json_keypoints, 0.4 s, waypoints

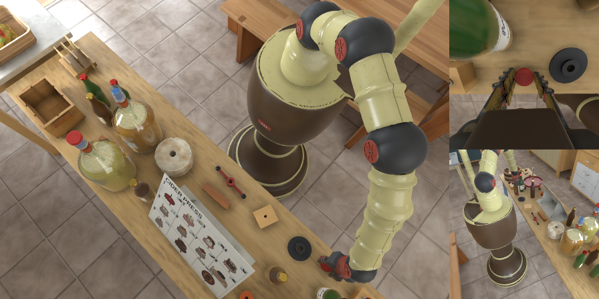R 422 518 34, 0 0 -100, 1 -100 0, 44. Base. Camera 669 226 1191, -27 -25 -93, -68 74 0
{"arm": {"points": [421.5, 518.3, 154.2, 421.4, 550.5, 34.2, 421.8, 486.2, 34.1]}, "base": [0.0, 0.0, 0.000]}

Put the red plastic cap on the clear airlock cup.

{"arm": {"points": [423.1, 482.2, 261.5, 422.8, 509.6, 141.5, 423.2, 454.6, 141.5]}, "base": [0.1, -0.1, 0.000]}
